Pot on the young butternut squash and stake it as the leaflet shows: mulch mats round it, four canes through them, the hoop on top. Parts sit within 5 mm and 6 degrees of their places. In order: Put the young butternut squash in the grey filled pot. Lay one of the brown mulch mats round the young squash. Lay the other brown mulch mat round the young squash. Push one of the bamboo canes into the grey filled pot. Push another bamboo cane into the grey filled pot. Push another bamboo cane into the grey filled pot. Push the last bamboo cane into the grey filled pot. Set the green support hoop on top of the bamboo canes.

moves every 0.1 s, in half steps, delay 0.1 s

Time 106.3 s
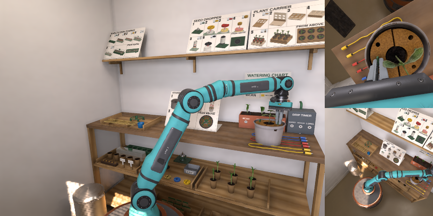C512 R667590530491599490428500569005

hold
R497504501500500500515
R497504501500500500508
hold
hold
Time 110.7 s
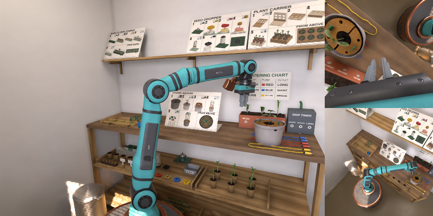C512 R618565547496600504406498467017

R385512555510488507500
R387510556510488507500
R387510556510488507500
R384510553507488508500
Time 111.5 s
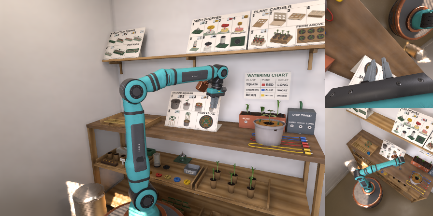C512 R578570567488599512412495453017

R382510561510488507500
R382512563510488507500
R382514563510488507500
R382514561509488509500
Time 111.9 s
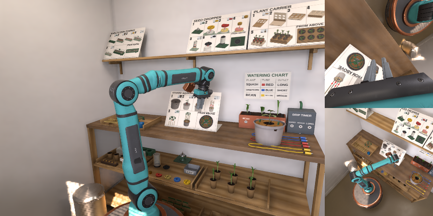C512 R558572578484597516416495447017

R384514557507488508500
R384510557510488507500
R380508556510488507500
R379506555510490507500
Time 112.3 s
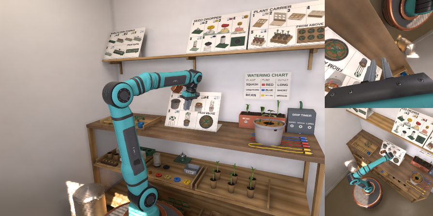C512 R538575588479596519420494440017

R379508555510488507504
R380510556510488507500
R381510558510488507500
R384512557509488509500
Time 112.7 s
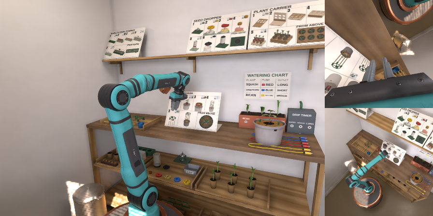C512 R517577598474594522425495435021

R385516555509488509507
R385518555509488509500
R382520556510488507500
R381514558510488507500
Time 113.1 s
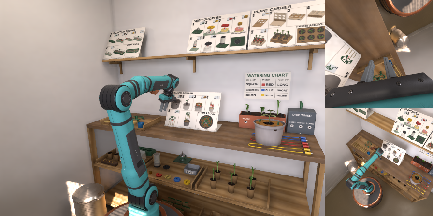C512 R497580608469592525430495429028

R380510557510488507504
R380508556509488509500
R381510554509488509500
R382512556509488509500
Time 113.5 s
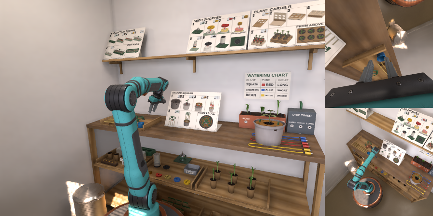C512 R476583618464589527435497424032

R385514560510488507500
R384516562509488509500
R385518560509490509500
R388524559507490508500
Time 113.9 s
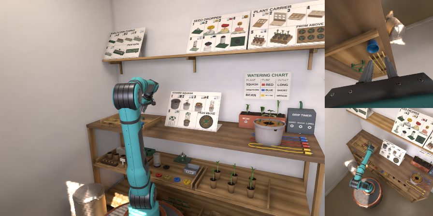C512 R456586628459587528441498419032

R390528560507492508500
R392534559507492508500
R390538558507492508500
R394542555506492507500
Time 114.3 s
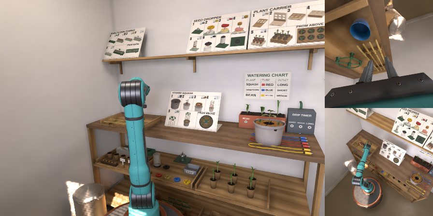C512 R437591638454584529445499416032

R398546555506492507500
R405548554505494509500
R412544548505494509500
R426536541
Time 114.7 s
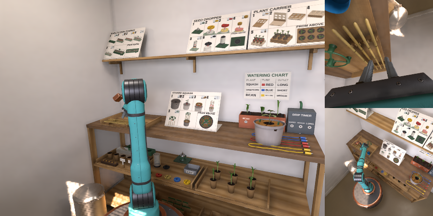C512 R419599648450581529449499414032

R444526532505496504500
R465514519503498503500
hold
hold
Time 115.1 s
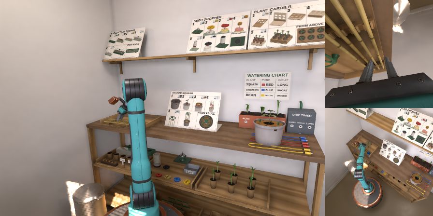C512 R408605654447579529451500413032

hold
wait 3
R503498497
hold
hold
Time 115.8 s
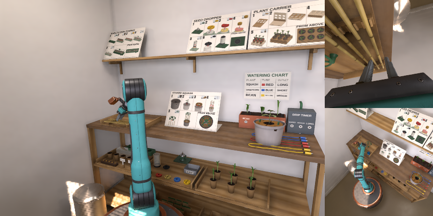C512 R407606654446579529451499413032

hold
R502502496500500500494
R500510496
R500520496500500500494
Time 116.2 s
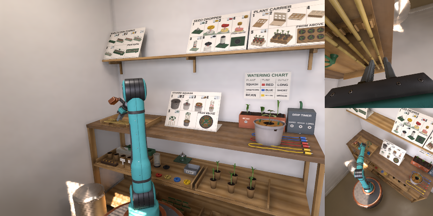C512 R408606654446579529451499413026

R500528496
R500532496503500499500
R500534496
R500528496
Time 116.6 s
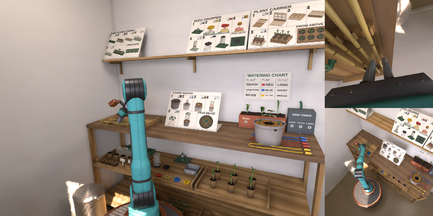C512 R407611654446579530451500413020

R502522496
R501510498500500500503
hold
R499498497500500500495
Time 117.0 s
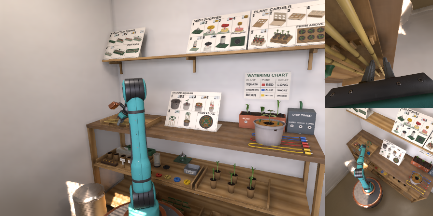C512 R407615654447579530451500413023

hold
hold
R501498498
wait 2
R502498496500500500482
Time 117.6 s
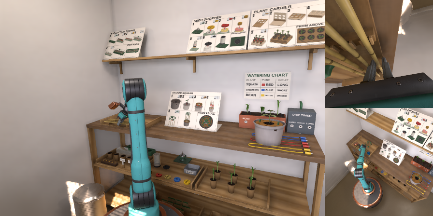C512 R407615654447579530451500413018

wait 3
R501496498
hold
hold
R502490496
R502480496
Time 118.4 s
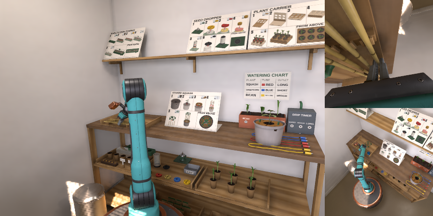C512 R407615654447579530451500413006

R502470496
R501462498
R499458497
R499458497
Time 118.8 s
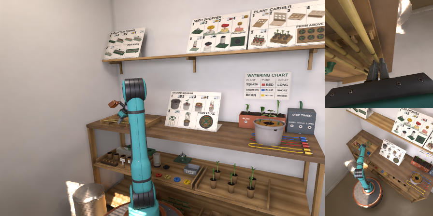C512 R408612653447579530451500413006

R500462496
R502470496
R502480496
R502490496
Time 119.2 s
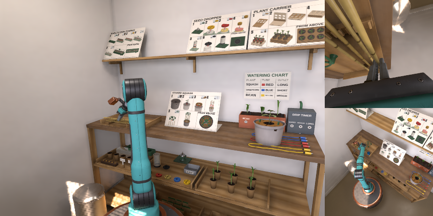C512 R407605653447579530451500413006

hold
hold
R517486488499498497500
R534472478495498491500
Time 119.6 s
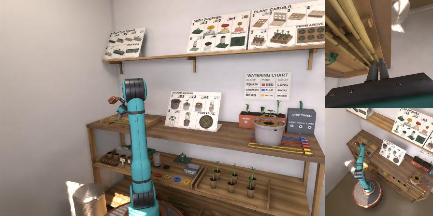C512 R408604653447579530451500413006

R555454466492498483500
R571444460490500478500
R589434453487500475500
R604430444484500473500
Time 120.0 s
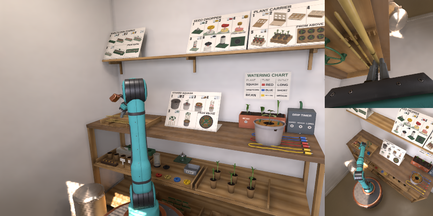C512 R417597648454585526452501412007

R610426440483498470500
R612424437484498468500
R611422438484498468500
R613422439484498468500
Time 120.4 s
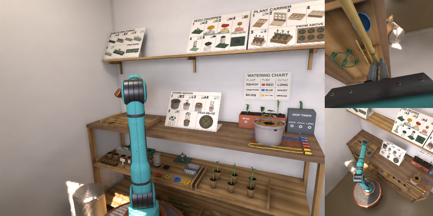C512 R436585638469594517453501412007

R615422440484500468500
R616422443484498468500
R617426441485498469500
R617430441485498471500
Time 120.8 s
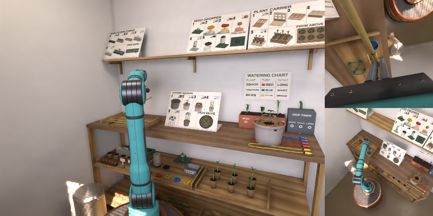C512 R455572628486599508454501411007

R617436436485498471500
R619440435485500471500
R622448439486498472500
R628452441488498473500
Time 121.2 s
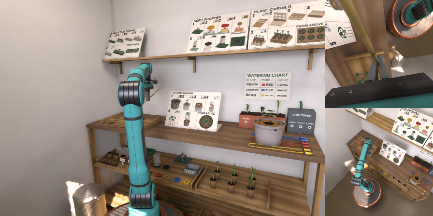C512 R476561617502600500455501411007

R630454440488498473500
R634454438488498473500
R632454437489496475500
R631456439489496475500
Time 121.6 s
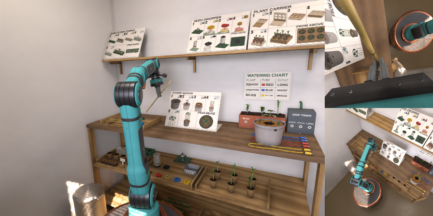C512 R498553607517598493457501410007

R629460442489496475500
R630462445488498473500
R632462446488498473500
R633462444489498475500
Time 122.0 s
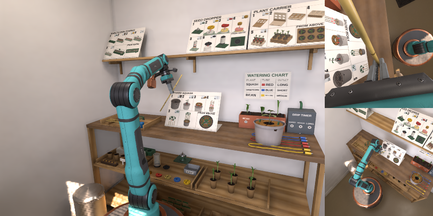C512 R521547598531594488459502409007

R631462443489496475500
R629462444489496475500
R627458448488496473500
R630456451490498474500
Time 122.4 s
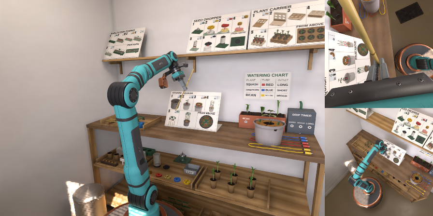C512 R544540588543588483461502408007

R633454448490498474500
R637456446489496475500
R636452441487496475500
R636452441489496475500
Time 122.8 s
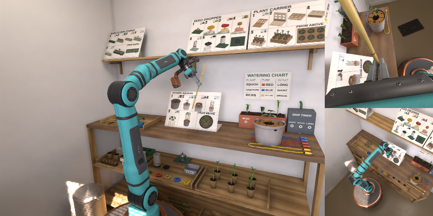C512 R567533579556580479463502407007

R635456440489498475500
R632462441491498476500
R630470440490498478500
R629474442491496481500
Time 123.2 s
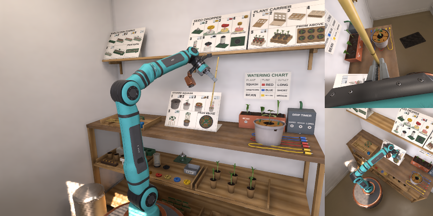C512 R590526569566571475464501407007

R629478444494498484500
R627480448495498487500
R626484450496498489500
R629484449497498492500
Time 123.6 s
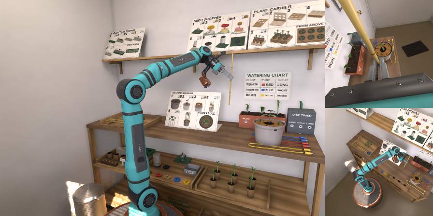C512 R612523560572564474465500406007

R631488449
R632492452
R634496455
R634496455
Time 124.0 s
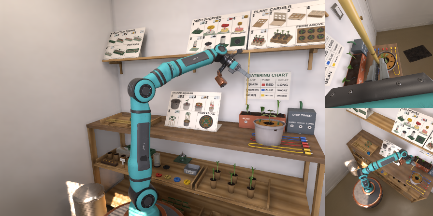C512 R635521552573563474466500406007

R634494451
R631494449
R620492453
R608494461
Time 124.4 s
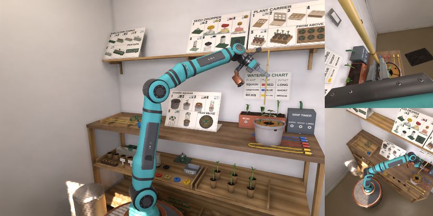C512 R659521544573563474466500406007

R587494469
R564494474
R536494483
R515496491
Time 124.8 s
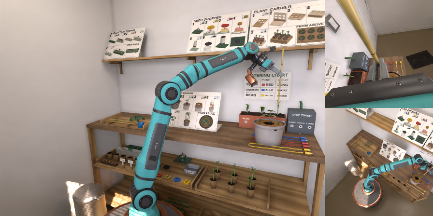C512 R674521538574562474466500406007

hold
hold
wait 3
R494496499
R493496501
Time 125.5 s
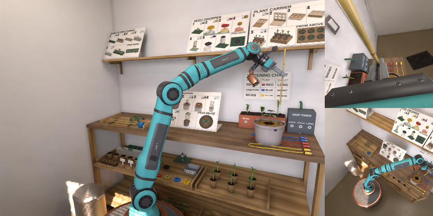C512 R675521538574562474466500406007

hold
hold
hold
R495506498
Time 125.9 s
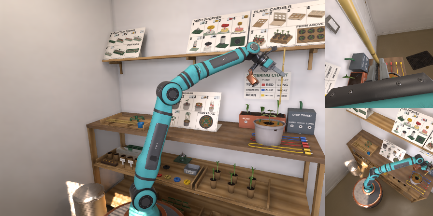C512 R675521538574562474466500406007

R493518497
R493534497
R495544498
R496554498
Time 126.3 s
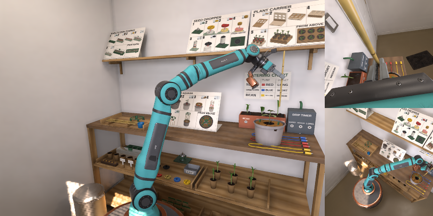C512 R675525538574562473466500406007

R495560498
R493560497
R494558495
R494554495
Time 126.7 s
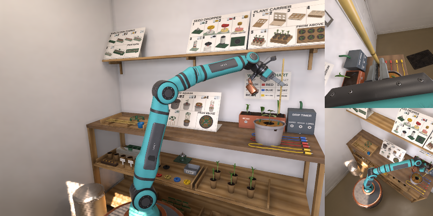C512 R674536538574562473466500406007

R494550495
R493540497
R495530498
R496516498500502500500
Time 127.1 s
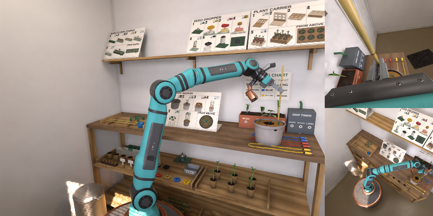C512 R674544537574562473466500406007

hold
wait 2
R498498499
R500498500
R503502499
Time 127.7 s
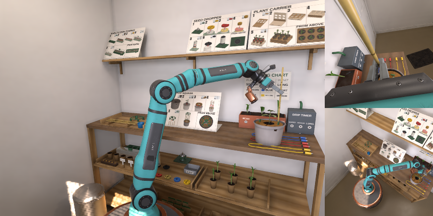C512 R674546537574562473465500406007

R503502499
R503504499
R500504500
R498504499
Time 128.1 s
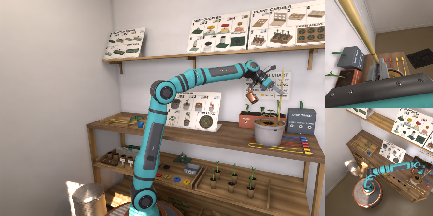C512 R675547537574562473465500406007

hold
R496500498
hold
hold
